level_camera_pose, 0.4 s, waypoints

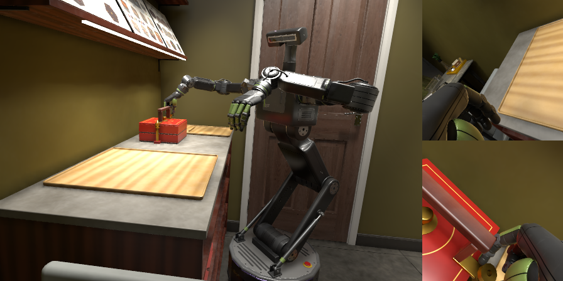R -240 203 1630, 0 100 0, -100 0 -3, 2, tips 0 35 124, 31 60 125, 6 44 75, -10 41 66, -22 40 60. L 96 147 903, -16 98 -14, 74 21 64, 24, tips 15 -27 124, 21 -66 125, 4 -67 126, -12 -66 122, -27 -69 109. Base. Camera 1196, 1 22 98, 100 -4 0
R440551658500600500400500497002t500500500i500500500m500500500r500500500l500500500 L524537476484598486574521564024t500500500i500500500m500500500r500500500l500500500 B500500500

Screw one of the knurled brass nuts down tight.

R440551658500600500400500497000t508505500i495493498r500500499 L524537476484598486574521564025
